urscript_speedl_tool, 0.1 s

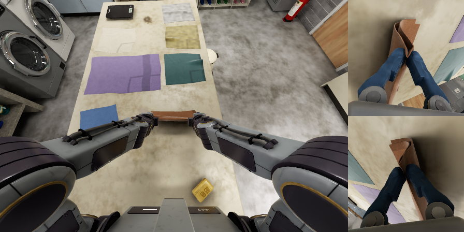R 104 525 189, 1 87 49, -1 49 -87, 2. L -110 525 191, 0 87 49, 0 -49 87, 2. Base. Head 0 69. Camera 1422, 0 93 36, 100 0 0

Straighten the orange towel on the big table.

speedl(in_tool([0.006, 0.126, 0.026, 0.28, -0.03, -0.06]), a=5) # right
rq_move(255) # right
speedl(in_tool([0.004, -0.134, 0.024, -0.34, 0.05, 0.01]), a=5) # left
rq_move(255) # left
set_base([0.000, 0.000, 0.00])
set_head([0.00, 0.00])
